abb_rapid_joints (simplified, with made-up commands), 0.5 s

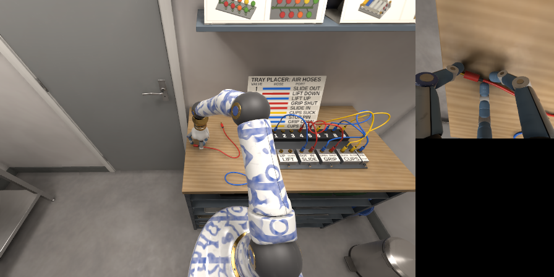R joints -6 52 22 83 -22 47 145, 574 192 15, 2 3 -100, -36 -93 -4, 37, tips 0 -49 147, 14 10 146, -12 6 146. Torso joints 596. Base. Head 0 50. Camera 17 151 736, 64 0 -77, 0 -100 0
MoveAbsJ [-5.9,52.5,21.6,83.3,-21.6,46.7,145.0], v10, fine, tool0;
g_MoveTo 36.6;
Set_thumb [0.0,-48.7,147.0];
Set_index [13.8,9.7,146.1];
Set_middle [-11.8,6.1,146.0];
Set_torso [596.1];
Set_base [0.0,0.0,0.0];
Set_head [0.0,50.0];

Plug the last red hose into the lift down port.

MoveAbsJ [-5.4,51.6,22.2,83.5,-21.6,47.5,143.5], v20, fine, tool0;
g_MoveTo 41.9;
Set_thumb [0.0,-48.6,147.0];
Set_index [17.8,10.7,147.1];
Set_middle [-15.8,9.1,147.0];
